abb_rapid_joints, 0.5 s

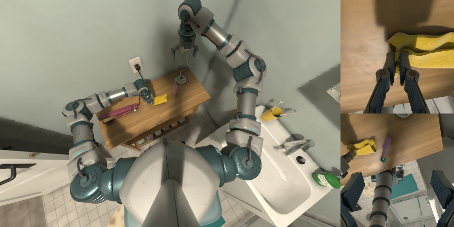R joints 98 27 -73 78 -89 111 -129, 553 -151 1155, -1 0 -100, 0 -100 0, 96. L joints 75 30 -92 98 -105 74 -96, 470 66 852, 3 -14 -99, 24 -96 14, 6. Torso joints 389. Base. Head -8 69. Camera 58 -7 1666, 35 -5 -93, -14 -99 0
T_ROB_R: MoveAbsJ [97.9,27.2,-72.8,77.5,-88.6,111.1,-128.5], vmax, fine, tool0;
T_ROB_R: g_MoveTo 96.0;
T_ROB_L: MoveAbsJ [74.5,30.1,-92.3,98.5,-105.3,73.7,-96.4], vmax, fine, tool0;
T_ROB_L: g_MoveTo 5.8;
Set_torso [389.1];
Set_base [0.0,0.0,0.0];
Set_head [-8.2,68.8];

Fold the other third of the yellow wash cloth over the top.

T_ROB_R: MoveAbsJ [97.9,27.3,-72.7,77.8,-88.5,111.1,-128.3], vmax, fine, tool0;
T_ROB_L: MoveAbsJ [82.4,23.6,-90.9,97.7,-99.2,86.4,-91.7], vmax, fine, tool0;
T_ROB_L: g_MoveTo 0.0;
Set_base [0.2,0.0,0.0];
